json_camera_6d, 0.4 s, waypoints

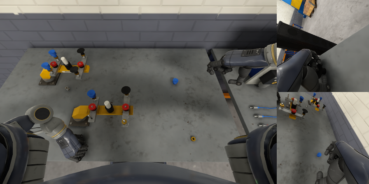R 302 -50 441, 0 50 87, -82 -50 29, 33, tips 16 14 109, 15 80 110, 6 43 74, -10 40 66, -22 39 60. L -248 251 544, 34 36 87, -35 -81 47, 18, tips 17 -23 106, 17 -68 107, 7 -43 73, -10 -40 66, -22 -39 59. Base. Head 0 60. Camera 595, 0 -50 -87
{"right": {"position": [0.302, -0.050, 0.441], "rotation": [-0.578, 0.708, -0.405, -0.816, -0.502, 0.286], "gripper": 0.033, "thumb": [0.016, 0.014, 0.109], "index": [0.015, 0.080, 0.110], "middle": [0.006, 0.043, 0.074], "ring": [-0.010, 0.040, 0.066], "little": [-0.022, 0.039, 0.060]}, "left": {"position": [-0.248, 0.251, 0.544], "rotation": [-0.875, 0.459, 0.152, -0.346, -0.814, 0.466], "gripper": 0.018, "thumb": [0.017, -0.023, 0.106], "index": [0.017, -0.068, 0.107], "middle": [0.007, -0.043, 0.073], "ring": [-0.010, -0.040, 0.066], "little": [-0.022, -0.039, 0.059]}, "base": [0.000, 0.000, 0.000], "head": [0.000, 1.048]}

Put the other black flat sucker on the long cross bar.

{"right": {"position": [0.301, -0.050, 0.441], "rotation": [-0.578, 0.708, -0.405, -0.816, -0.502, 0.287], "gripper": 0.033, "thumb": [0.015, 0.013, 0.110], "index": [0.015, 0.080, 0.110], "middle": [0.006, 0.043, 0.074], "ring": [-0.010, 0.041, 0.066], "little": [-0.022, 0.040, 0.059]}, "left": {"position": [-0.248, 0.249, 0.542], "rotation": [-0.875, 0.459, 0.152, -0.347, -0.815, 0.465], "gripper": 0.009, "thumb": [0.017, -0.029, 0.106], "index": [0.018, -0.061, 0.107], "middle": [0.006, -0.043, 0.075], "ring": [-0.011, -0.040, 0.066], "little": [-0.021, -0.039, 0.059]}, "base": [0.000, 0.000, 0.000], "head": [0.001, 1.048]}
